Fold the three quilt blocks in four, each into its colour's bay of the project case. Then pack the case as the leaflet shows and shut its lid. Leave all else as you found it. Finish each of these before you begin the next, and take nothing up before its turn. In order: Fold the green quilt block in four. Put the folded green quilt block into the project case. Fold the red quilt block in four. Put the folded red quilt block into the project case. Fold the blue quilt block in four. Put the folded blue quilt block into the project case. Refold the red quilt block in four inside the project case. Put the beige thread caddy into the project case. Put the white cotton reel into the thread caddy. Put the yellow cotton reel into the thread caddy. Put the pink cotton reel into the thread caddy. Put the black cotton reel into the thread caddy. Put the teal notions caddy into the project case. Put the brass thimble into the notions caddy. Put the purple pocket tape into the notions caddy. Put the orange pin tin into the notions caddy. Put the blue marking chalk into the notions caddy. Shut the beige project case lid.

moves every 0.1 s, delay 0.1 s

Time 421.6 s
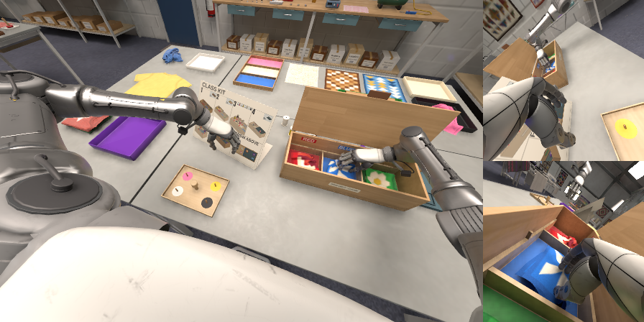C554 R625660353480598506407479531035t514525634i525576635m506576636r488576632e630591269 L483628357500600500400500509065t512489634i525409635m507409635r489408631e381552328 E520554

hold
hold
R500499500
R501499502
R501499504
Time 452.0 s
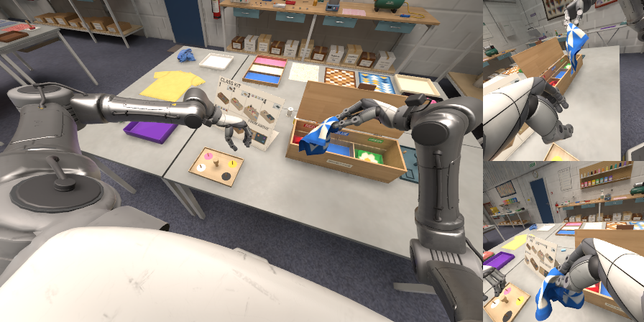C554 R580589353431571513518500598000t517542635i525555636m507555637r488551631e621613255 L502622357522592468411506454035t515474633i525424635m507423635r489423631e386560332 E520554

Rt503527489 L517498499491486496500
Rt503527489 L518498499491486496500
Rt503527489 L518499500491486496500
Rt503527489 L519499500492486495500
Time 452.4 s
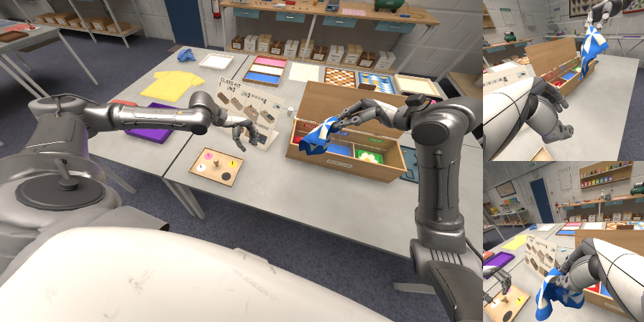C554 R580589353431571513518500598000t517542635i525555636m507555637r488551631e621613255 L510621358535586462423503436036t514475634i525423635m507423635r489423631e389568332 E520554

Rt503527489 L519500498493486494500
Rt503527489 L519501497495486493500
Rt503527489 L519501498497486492500
Rt503527489 L520502498497486491500
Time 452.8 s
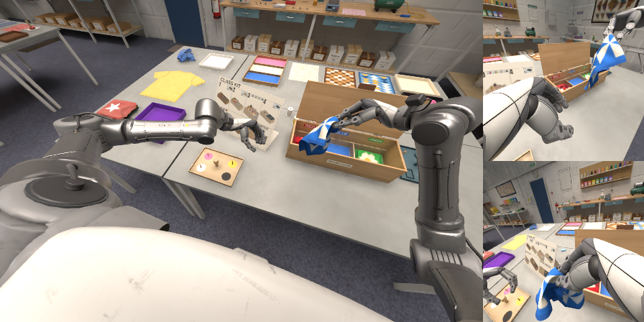C554 R580589353431571513518500598000t517542635i525555636m507555637r488551631e621613255 L519622358550578462438502422036t514475634i525423635m507423635r489423631e392581330 E520554

Rt503527489 L522502497497485491500
Rt503527489 L522502497497485491500e521550480
Rt503527489 L522502498498485491500
Rt503527489 L522503498498485491500
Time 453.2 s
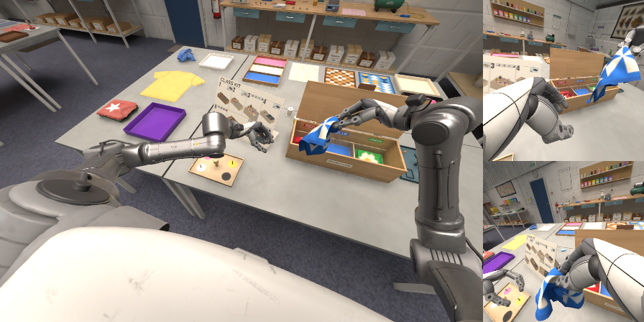C554 R580589353431571513518500598000t517542635i525555636m507555637r488551631e621613255 L528622358567569471457505410036t514475634i525423635m507423635r489423631e399600323 E520554

Rt503527489 L523504498498485491500
Rt503527489 L524504498497485491500
Rt503527489 L524504498497486491500
Rt503527489 L524505498498485491500
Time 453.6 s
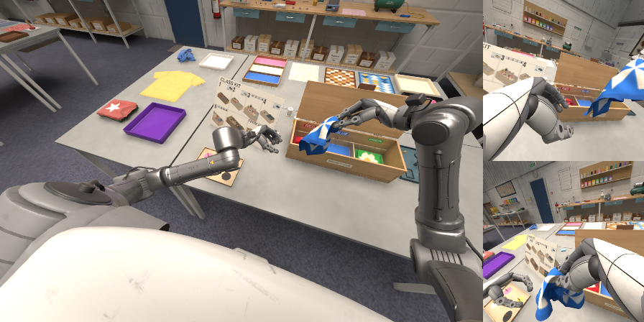C554 R580589353431571513518500598000t517542635i525555636m507555637r488551631e621613255 L539623359580558484478504403036t514475634i525423635m507423635r489423631e412621311 E520554

Rt503527489 L525506498498485491500
Rt503527489 L526506498497485492500e550529462
Rt503527489 L524505497498486492500e548522464
Rt503527489 L520504497498489494500e538516470
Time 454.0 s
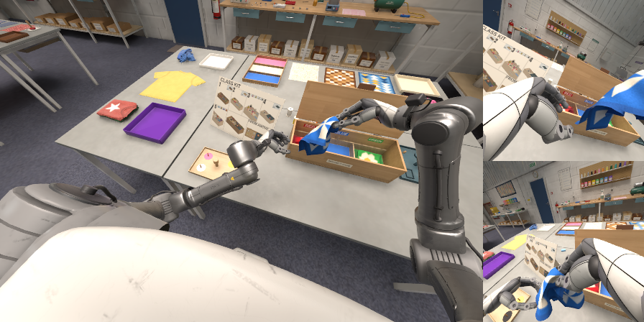C554 R580589353431571513518500598000t517542635i525555636m507555637r488551631e620613255 L549625359588547500500501400036t514475634i525423635m507423635r489423631e431636295 E520554

Rt503527489 L514503498499492496500e525509483
Rt503527489 L506501499500496498500
Rt503527489 L501500499500499499500
Rt503527489
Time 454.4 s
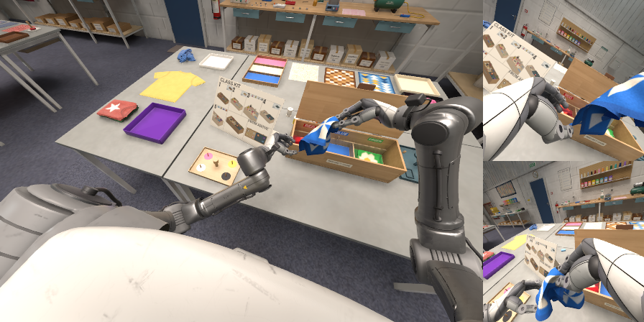C554 R580589354431571513518500598000t517542635i525555636m507555637r488551631e620613255 L554626359590543508509500400036t514475634i525423635m507423635r489423631e442640287 E520554

Rt503527489
Rt503527489
Rt503527489
Rt503527489
Rt503527489 L500500499
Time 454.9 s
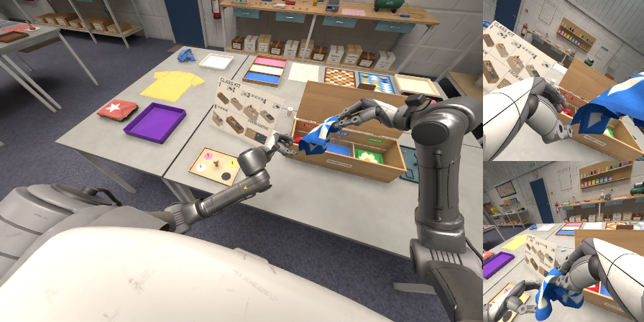C554 R580589353431571513518500598000t517542635i525555636m507555637r488551631e620613255 L554626359590542508509499400036t514475634i525423635m507423635r489423631e442640287 E520554

Rt503527489 L503501499e501498505
Rt503527489 L508503500e501497510
Rt503527489 L511504501e504496512
Rt503527489 L512506501e506497509
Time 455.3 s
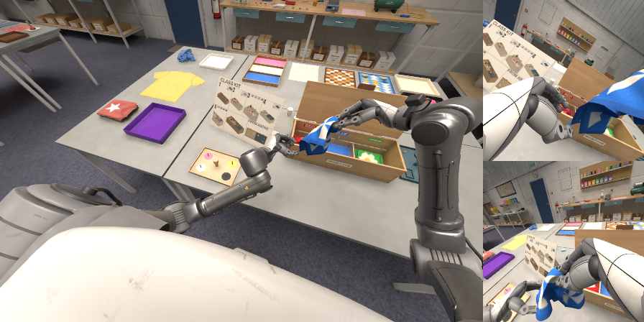C554 R580589354431571513518500598000t517542635i525555636m507555637r488551631e620613255 L556627359590542508509500400036t514475634i525423635m507423635r489423631e443640289 E520554

Rt503527489 L513506500e506496511
Rt503527489 L512506500e505496512
Rt503527489 L510505500e506498508
Rt503527489 L507502500e506499503
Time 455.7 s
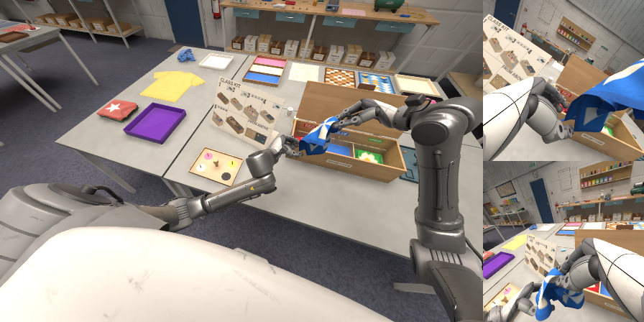C554 R580589353431571513518500598000t517542635i525555636m507555637r488551631e620613255 L562630360590543508509499400036t514475634i525423635m507423635r489423631e445638292 E520554

Rt503527489 Le504499501
Rt503527489
Rt503527489
Rt503527489
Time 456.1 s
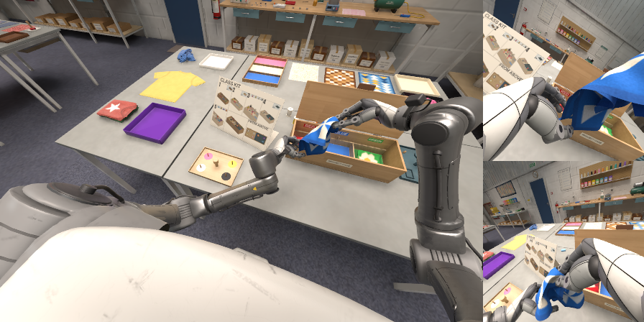C554 R580589353431571513518500598000t517542635i525555636m507555637r488551631e620613255 L564631360590542508509500400036t514475634i525423635m507423635r489423631e446638293 E520554

Rt503527489
Rt503527489
Rt503527489
Rt503527489 L498499499
Rt503527489
Rt503527489
Rt503527489
Rt503527489 Lt500499500r500501500
Rt503527489 Lt501496500i500503500m500504500r500505500
Rt503527489 Lr500505500
Rt503527489 Lt501496500i500504500m500504500r500505500
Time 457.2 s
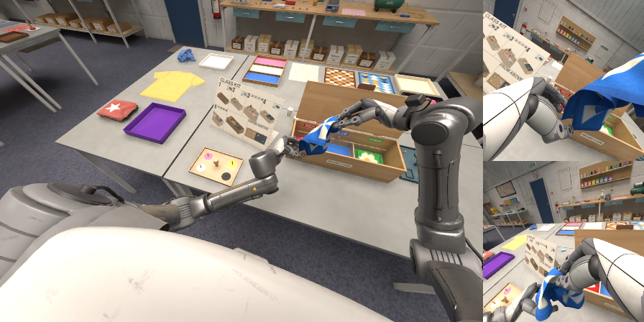C554 R580589353431571513518500598000t517542635i525555636m507555637r488551631e620613255 L564631360590543508509499400034t515474634i525424635m506424635r489424631e446638293 E520554

Rt503527489 Lt501497500i500504500m500504500r500505500
Rt503527489 Lt500497500i500504500m500504500r500505500
Rt503527489 Lt500497500i500504500m500504500r500505500
Rt503527489 Lt500497500i500504500m500504500r500505500
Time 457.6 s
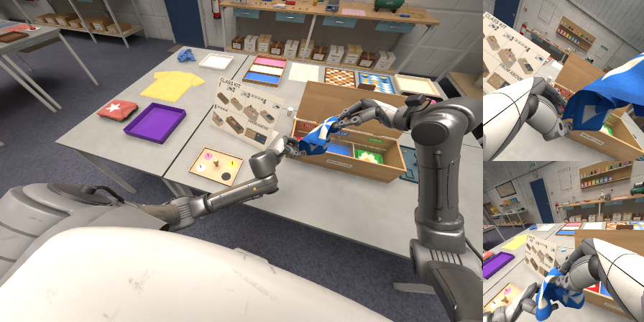C554 R580589353431571513518500598000t517542635i525555636m507555637r488551631e620613255 L564631360590543508509499400024t515469634i525429635m506430635r489431632e446638293 E520554

Rt503527489 Lt500497500i500504500m500504500r500505500
Rt503527489 Lt501497500i500504500m500504500r500506500
Rt503527489 Lt501496500i500504500m500505500r500506500
Rt503527489 Li500504500m500505500r500506500
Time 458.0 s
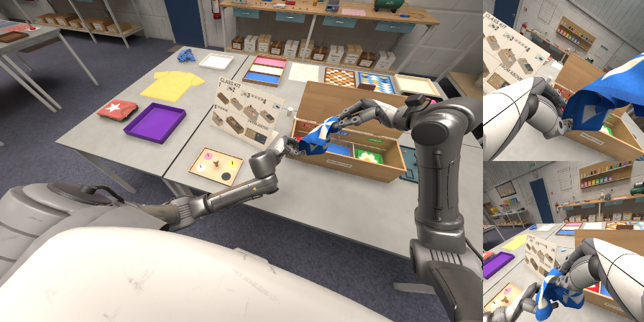C554 R580589353431571513518500598000t517542635i525555636m507555637r488551631e620613255 L564631360590543508509499400015t516466634i525434635m506435635r489438632e446638293 E520554

Rt503527489 Lt501496500i500504500m500505500r500505500
Rt503527489 Li500504500m500505500r500504500
Rt503527489 Lt501496500i500504500m500505500r500505500
Rt503527489 Li500504500m500505500
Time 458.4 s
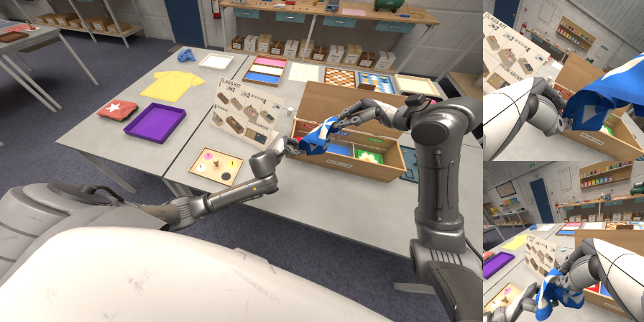C554 R580589353431571513518500598000t517542635i525555636m507555637r488551631e620613255 L564631360590543508509499400005t517461634i525439635m506441635r489445632e446638293 E520554

Rt503527489 Lt501496500i500505500m500505500
Rt503527489 Li500505500m500505500
Rt503527489 Lt501496501i500505500
Rt503527489 Lt501495500i500505499
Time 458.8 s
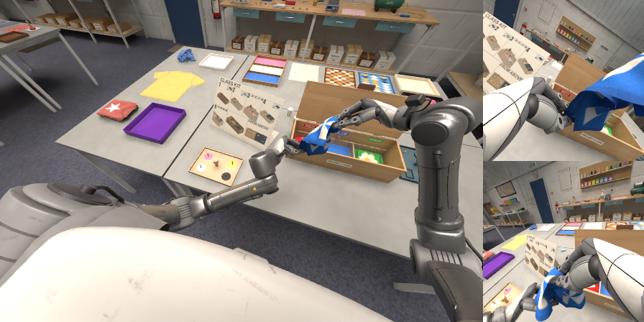C554 R580589353431571513518500598000t517542635i525555636m507555637r488551631e620613255 L564631360590543508509499400000t517459635i525444636m507447636r489448632e446638293 E520554

Rt503527489 Lt501493499
Rt503527489 Lt501492498i499504499
Rt503527489 Lt502483495i497508497m499506497
Rt503527489 Lt503475491i496513495m499508496
Rt503527489 Lt503472489i495516494m499509495
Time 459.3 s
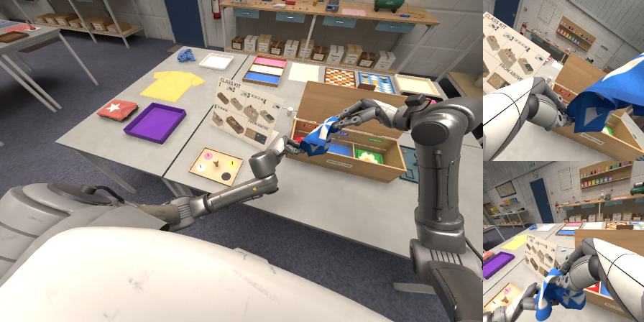C554 R580589353431571513518500598000t517542635i525555636m507555637r488551631e620613255 L564631360590543508509499400000t517458636i526445636m507447637r489448632e446638293 E520554

Rt503527489 Lt503474488
Rt503527489 Lt503475489
Rt503527489 Lt503473489i501517493
Rt503527489 Lt503473489
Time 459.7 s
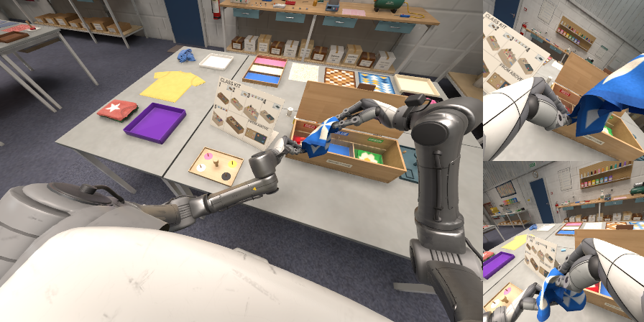C554 R580589353431571513518500598000t517542635i525555636m507555637r488551631e620613255 L564631360590543508509499400000t517457635i519445636m506450635r489448632e446638293 E520554

Rt503527489 Lt503473489
Rt503527489 Lt503473489
Rt503527489 Lt503473489
Rt503527489 Lt503473489
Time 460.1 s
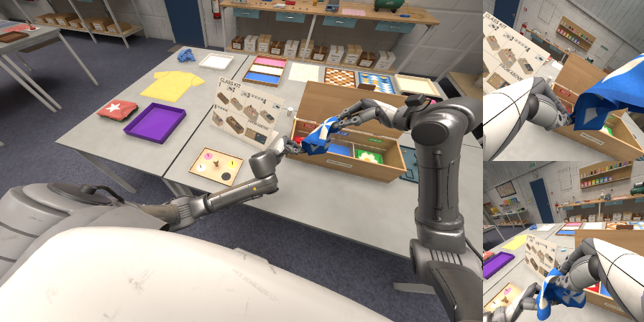C554 R580589353431571513518500598000t517542635i525555636m507555637r488551631e620613255 L564631360590543508509499400000t517457635i518446635m506450635r489448632e446638293 E520554

Rt503527489 Lt503473489
Rt503527489 Lt503473489
Rt503527489 Lt503473489
Rt503527489 Lt503473489
